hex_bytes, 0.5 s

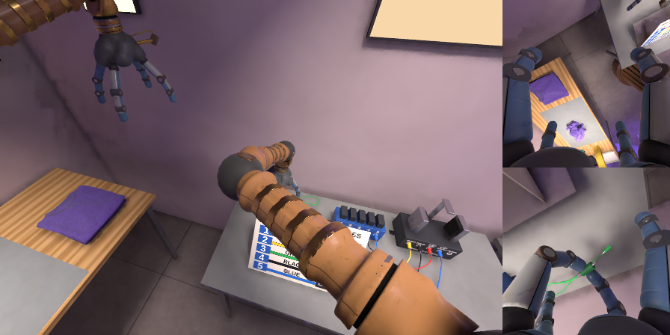R 122 828 660, -6 100 0, -6 0 100, 9, tips 0 -14 162, 116 0 176, 0 15 162, -117 0 177. L -359 306 630, 0 100 0, 100 0 4, 195, tips 0 110 179, 110 0 179, 0 -110 179, -110 0 179. Base. Camera 963, 0 70 72, 100 0 0

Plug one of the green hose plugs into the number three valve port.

70A7F34B17E78D2877FFF800800800800800800800800800800800800800800800800800800000800800800800800800800800800800800800800800800
